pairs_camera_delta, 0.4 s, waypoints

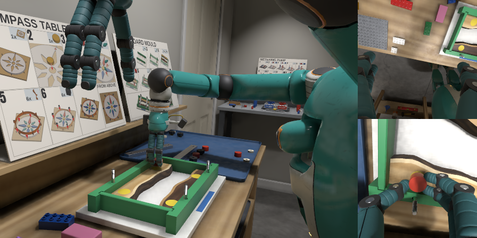R -64 120 870, -5 98 18, -11 18 -98, 19, tips 0 -19 145, 12 18 146, -12 15 146. L -94 -60 388, -5 98 19, 20 -18 96, 126, tips 0 75 145, 12 -74 147, -12 -74 147. Base. Camera 1218, 5 -98 -19

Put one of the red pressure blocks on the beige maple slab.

R: position x=-4 y=+6 z=+1 grip=-15 thumb thumb_x=+0 thumb_y=+10 thumb_z=-3 index index_x=+0 index_y=-9 index_z=-3 middle middle_x=+0 middle_y=-6 middle_z=-2 | L: position x=+0 y=+0 z=+0 | base forward=+0 left=+0 turn_left=+0.0
